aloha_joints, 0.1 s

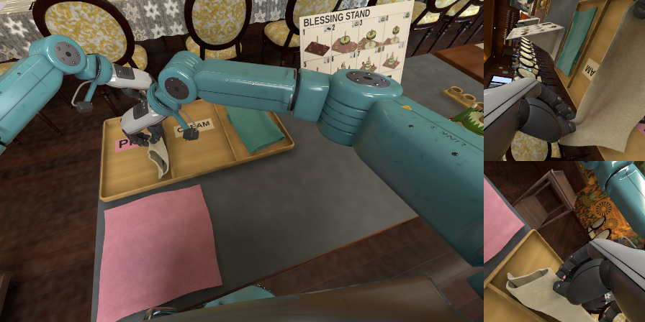R joints 87 0 -85 72 80 -46 -27, 520 169 121, 27 11 -96, -6 99 9, 0, tips 17 43 122, 22 59 125, 4 56 126. L joints 76 32 -57 64 81 -57 -66, 693 202 121, 45 10 -89, -23 97 0, 0, tips 16 -41 124, 24 -54 126, 4 -56 123. Torso joints 264. Base. Head -8 55. Camera 157 -10 508, 57 -8 -82, -14 -99 0
[1.335, 0.557, -1.002, 1.119, 1.416, -0.988, -1.147, 0.00, 0.016, -0.041, 0.124, 0.024, -0.054, 0.126, 0.004, -0.056, 0.123, 1.523, -0.003, -1.480, 1.262, 1.395, -0.808, -0.478, 0.00, 0.017, 0.043, 0.122, 0.022, 0.059, 0.125, 0.004, 0.056, 0.126, 0.264, 0.000, 0.000, 0.000, -0.139, 0.961]

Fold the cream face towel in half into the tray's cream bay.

[1.331, 0.517, -1.013, 1.096, 1.392, -0.967, -1.134, 0.00, 0.019, -0.064, 0.113, 0.019, -0.034, 0.117, 0.005, -0.052, 0.121, 1.505, 0.049, -1.479, 1.300, 1.395, -0.804, -0.497, 0.00, 0.018, 0.060, 0.114, 0.020, 0.043, 0.119, 0.005, 0.045, 0.121, 0.264, 0.000, 0.000, 0.000, -0.138, 0.961]
